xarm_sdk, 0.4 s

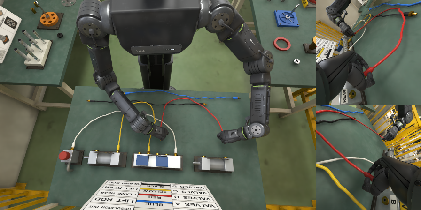R 396 4 52, 17 -2 -99, 12 99 0, 3, tips 14 28 90, 15 50 92, 5 38 53, -8 36 47, -18 35 43. L 433 341 56, 17 -1 -99, 11 99 0, 3, tips 15 -28 90, 15 -49 91, 5 -38 53, -8 -36 47, -18 -34 43. Base. Camera 546 -10 950, -34 1 -94, 5 100 -1
right.set_servo_cartesian([395.7, 3.7, 52.4, -179.9, 9.9, 173.4])
right.set_gripper_position(31)
right.move_thumb(14.2, 28.2, 89.7)
right.move_index(15.1, 49.7, 91.9)
right.move_middle(5.5, 37.8, 53.1)
right.move_ring(-8.1, 35.7, 47.2)
right.move_little(-18.3, 34.9, 42.9)
left.set_servo_cartesian([432.8, 340.6, 55.6, 179.7, 9.7, 173.9])
left.set_gripper_position(32)
left.move_thumb(14.7, -27.5, 90.0)
left.move_index(15.2, -48.9, 91.5)
left.move_middle(5.5, -37.5, 52.9)
left.move_ring(-8.3, -35.5, 47.0)
left.move_little(-18.3, -34.5, 43.0)
base.move(0.0, 0.0, 0.0)

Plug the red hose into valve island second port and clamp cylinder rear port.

right.set_servo_cartesian([420.5, -6.4, 43.9, -180.3, 7.6, 173.9])
right.set_gripper_position(0)
right.move_thumb(15.4, 35.5, 86.3)
right.move_index(16.3, 42.5, 88.7)
right.move_middle(5.5, 37.3, 53.8)
right.move_ring(-8.2, 35.4, 47.4)
right.move_little(-17.9, 34.4, 43.1)
left.set_servo_cartesian([459.6, 340.7, 44.5, 179.9, 10.3, 173.9])
left.set_gripper_position(0)
left.move_thumb(15.6, -35.3, 86.7)
left.move_index(16.8, -41.3, 87.7)
left.move_middle(5.5, -37.5, 52.8)
left.move_ring(-8.4, -35.6, 46.6)
left.move_little(-17.9, -34.0, 43.5)
base.move(0.1, -0.1, 0.0)
